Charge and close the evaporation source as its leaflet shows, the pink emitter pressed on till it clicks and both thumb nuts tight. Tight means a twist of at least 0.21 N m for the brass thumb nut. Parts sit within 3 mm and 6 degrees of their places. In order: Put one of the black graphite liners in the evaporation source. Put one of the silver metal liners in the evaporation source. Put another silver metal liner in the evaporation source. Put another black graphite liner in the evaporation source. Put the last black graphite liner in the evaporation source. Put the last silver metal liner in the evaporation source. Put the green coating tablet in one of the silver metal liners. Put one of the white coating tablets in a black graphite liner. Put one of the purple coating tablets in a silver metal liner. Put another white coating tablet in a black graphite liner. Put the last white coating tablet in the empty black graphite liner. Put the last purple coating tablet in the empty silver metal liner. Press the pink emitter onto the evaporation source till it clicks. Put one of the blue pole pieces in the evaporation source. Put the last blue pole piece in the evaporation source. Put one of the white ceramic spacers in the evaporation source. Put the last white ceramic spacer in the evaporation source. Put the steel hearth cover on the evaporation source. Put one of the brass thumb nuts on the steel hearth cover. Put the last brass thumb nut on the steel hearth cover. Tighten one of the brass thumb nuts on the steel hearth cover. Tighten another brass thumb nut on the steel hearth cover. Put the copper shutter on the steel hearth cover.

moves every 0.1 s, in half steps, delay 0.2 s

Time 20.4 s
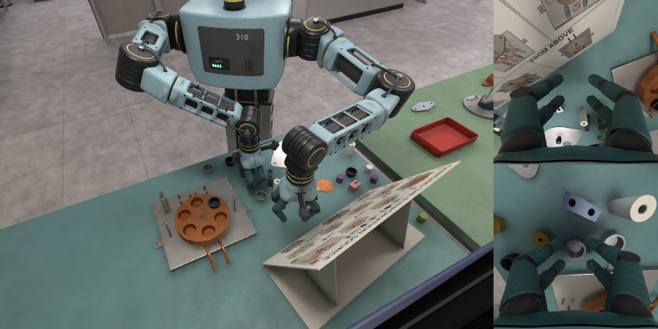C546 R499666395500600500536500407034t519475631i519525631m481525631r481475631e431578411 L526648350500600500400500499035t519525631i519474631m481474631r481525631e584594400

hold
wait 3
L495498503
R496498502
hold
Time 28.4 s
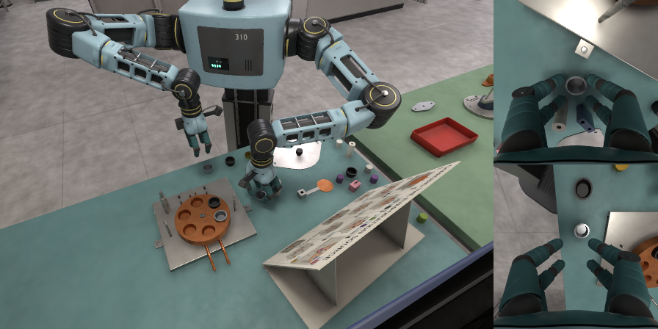C546 R458648414500600500543500410035t519475631i519525631m481525631r481475631e389563428 L507668381500600500422500563020t519517631i519481631m481481631r481518631e580604400

L499508503t500497499i500503499m500502499r500497499
Lt500492497i500509497m500507497r500490497
Lt500492497i500510496m500510496r500489496
Li500511495m500511496r500489495
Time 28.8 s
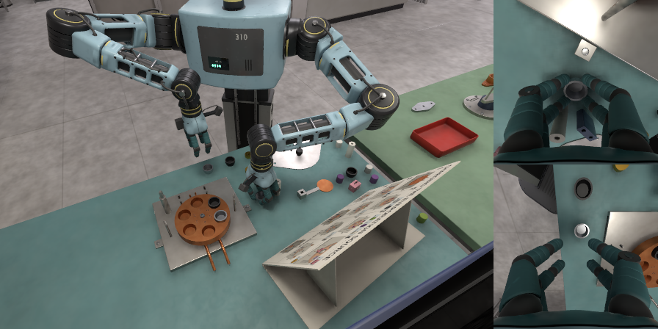C546 R458648414500600500543500410035t519475631i519525631m481525631r481475631e389563428 L507670381500600500423500563013t519514630i519485631m481484630r481515631e580605401

Lt500494498i500510496m500509496r500491496
Lm500509497
Li500509497
hold
L501488502
L500468500
L494440496
L487412491
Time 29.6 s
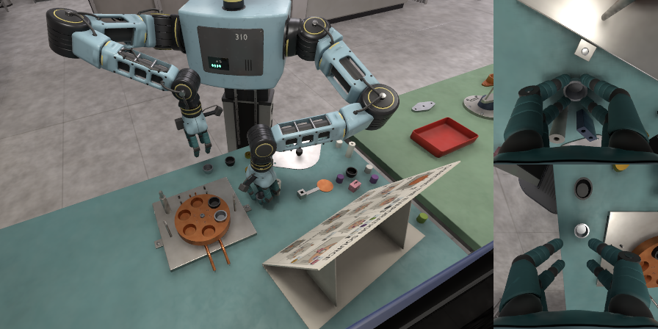C546 R458648414500600500543500410035t519475631i519525631m481525631r481475631e389563428 L507670381500600500423500563012t519513630i519485630m481485630r481515630e580604400

L473394478i500510496m500510496r500490496
L459392465t499493497i500512495m500512495r500488495
L442404449t499492497i500514495m500513495r500487495
L428422433m500514495r500486495
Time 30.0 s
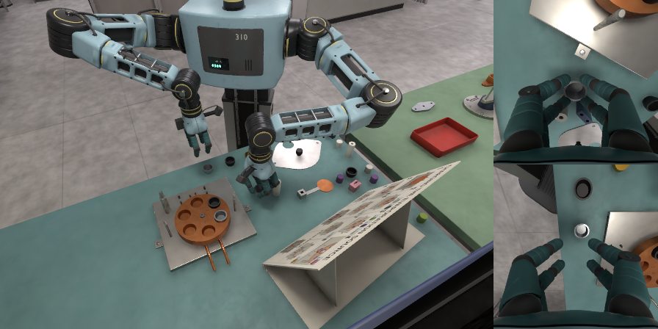C546 R458648414500600500543500410035t519475631i519525631m481525631r481475631e389563428 L503654378500600500422500563012t519513630i519485630m481485630r481515630e577599397

L416442424i500513494
L408462417i500512495m500513495r500486494
L404480414
L404496412
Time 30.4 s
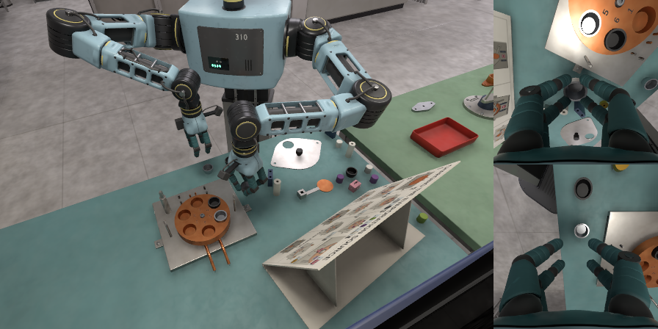C546 R458648414500600500543500410035t519475631i519525631m481525631r481475631e389563428 L493644368500600501422500563010t519513630i519487630m481485630r481515630e562595391

L410518416
L418542423
L436562441
L458570461
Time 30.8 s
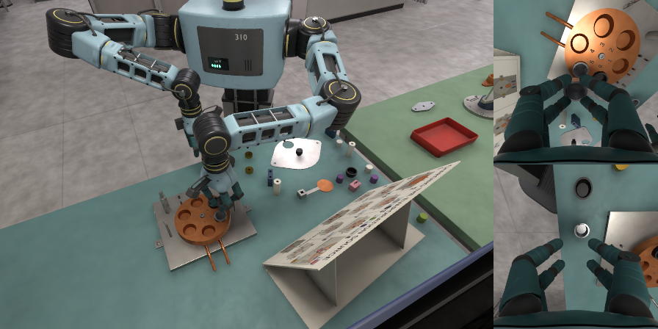C546 R458648414500600500543500410035t519475631i519525631m481525631r481475631e389563428 L476645352501600502422499563010t519513630i519487630m481485630r481515630e542593389

L478568480
L494560492
L501544497
hold
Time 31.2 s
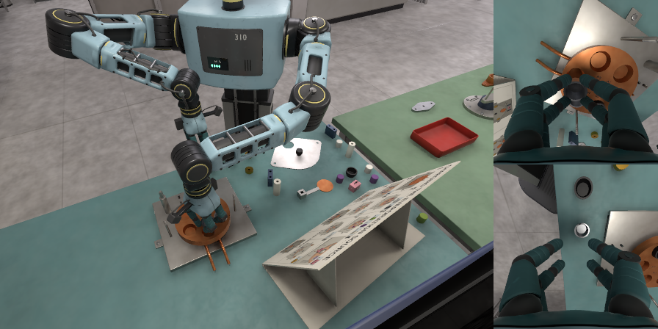C546 R457648414500600500543500410035t519475631i519525631m481525631r481475631e389563428 L470656347500600501422500563010t519513630i519487630m481485630r481515630e533596390

hold
hold
hold
hold
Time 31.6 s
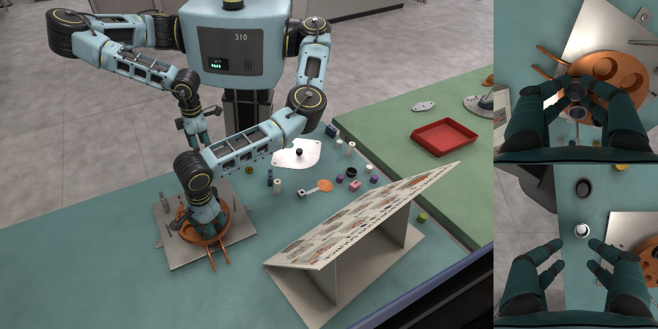C546 R458648414500600500543500410035t519475631i519525631m481525631r481475631e389563428 L470659346500600500423500563010t519513630i519487630m481485630r481515630e532598391

hold
hold
L504500503
hold
hold
L502498504
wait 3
R520502508 L501500502t500496499i500506498m500507497r500492497
R541506515 Lt499500500i500499500m500499500r500499500
